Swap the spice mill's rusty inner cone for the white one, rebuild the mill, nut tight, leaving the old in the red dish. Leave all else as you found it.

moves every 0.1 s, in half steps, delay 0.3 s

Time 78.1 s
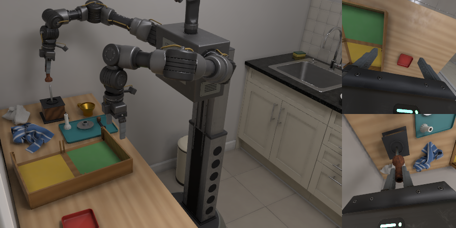C529 R335685679485598492548500412018e396609718 L450676523500600500553500415110e507599503

R502498494 B500500534
L504500496 B500500542
B500500548
R502496498 L504500498 B500500555
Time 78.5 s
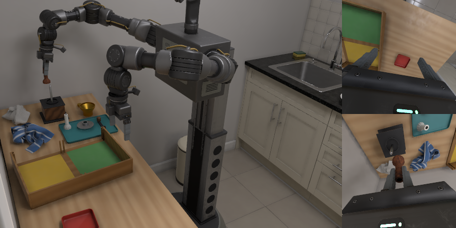C529 R334685671485598491551500414018e393609712 L455676520500600500557500418110e513599502

B500500562
R502498498 B500500568
L504500498 B500500571
B500500576
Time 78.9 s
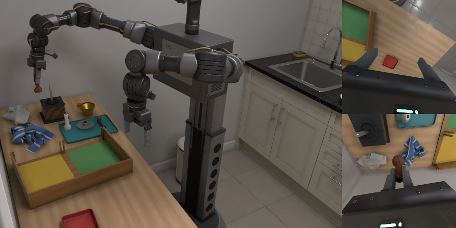C529 R332685641487598489563500423018e385609691 L474676510500600500568500427110e534599501

R502496498500498502500 B500500579
B500500579
B500500582
B500500581
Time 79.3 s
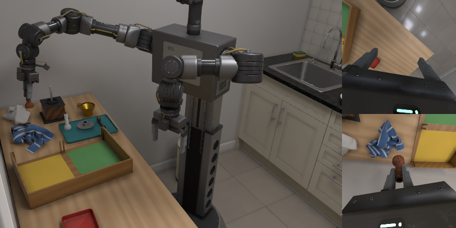C529 R337685597489598486579500438018e378610657 L505676500500600500582500443110e565599504

B500500581
B500500579
B500500577
B500500574
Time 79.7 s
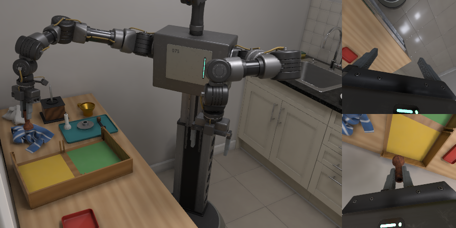C529 R355685550493598484592500460018e380609619 L541676497500600500594500465110e598599516

B500500570
B500500565
R498498504 B500500557
B500500551
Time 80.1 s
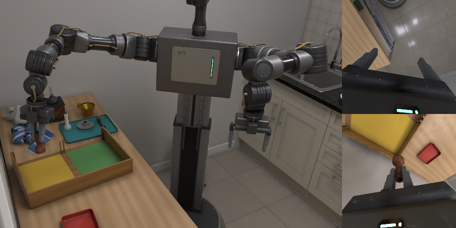C529 R382685511496598483598500482018e390609584 L575676503500600500599500488110e626599535

B500500545
B500500537
R498500502 L498500500 B500500529
B500500521
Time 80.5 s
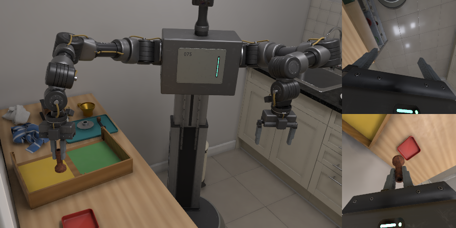C529 R408685486500598482600501500018e403609559 L600676513500600500600500506110e645599554

L496500500 B500500512
R496498502 L496498500
L496498500
hold
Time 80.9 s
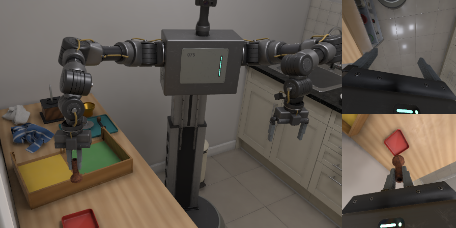C529 R424685476501598482600501510018e411609547 L612676520500600500599500515110e652599564

hold
R502498502500502500500
hold
hold
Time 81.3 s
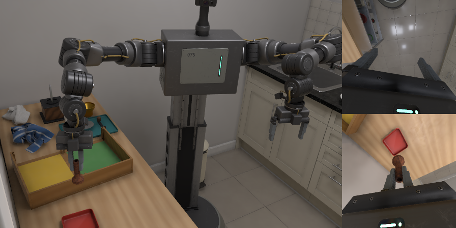C529 R424685475502598482599500511018e412609546 L612676521500600500599500516110e653599565

hold
R498512502
R498530502
R494558500500498500500
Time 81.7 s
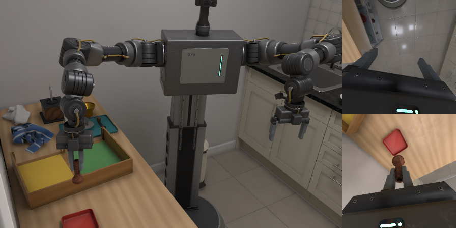C529 R424685475501598482600500510018e411610547 L612676520500600500599500516110e653599565

R492582498
R488600498500498498500
R488608498
R490608498500498500500e508554486
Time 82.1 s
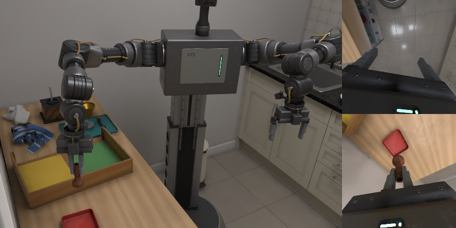C529 R424691475501598482599500510018e411613546 L612676521500600500599500516110e653599565

R496608500e510554486
R500598500e510552486
R500586502e510546488
R500562502
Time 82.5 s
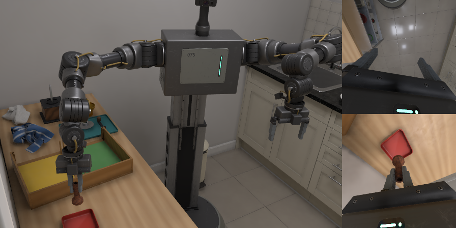C529 R421715475502599483599500512018e412626543 L612676520500600500599500516110e653599565

R502542502
R502520500
hold
hold
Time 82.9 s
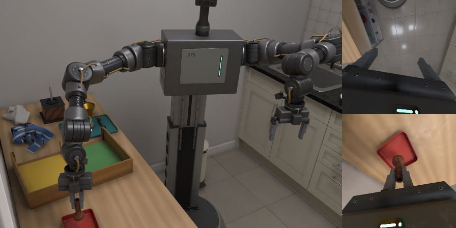C529 R421729475502599483599500512018e413633542 L612676520500600500599500516110e653599565

hold
R500498502
R498500502
R498512500
R498524500
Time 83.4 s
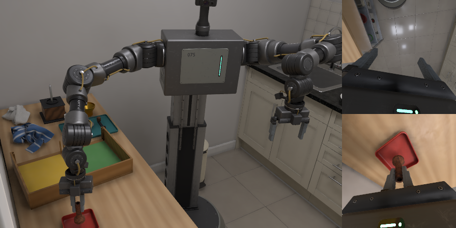C529 R422732475502598483599500512018e414635541 L612676520500600500599500516110e653599565

R500534500
R500534498
R502528498
R502520500
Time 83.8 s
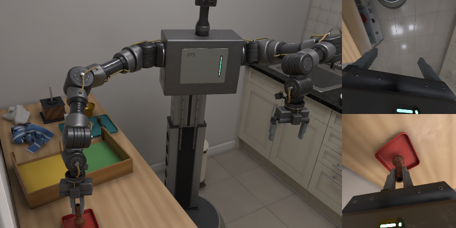C529 R421736475502598483599500512018e414636541 L612676521500600500599500516110e653599565

R500510502
R500502502500500500526
R500500500
hold
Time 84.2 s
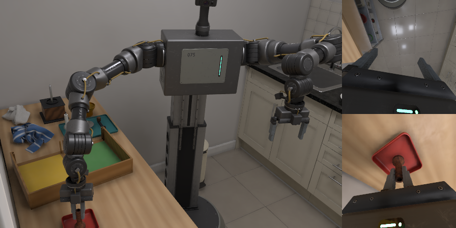C529 R421741474502599483599500512018e416640540 L612676520500600500599500516110e653599565

hold
hold
hold
R500484502
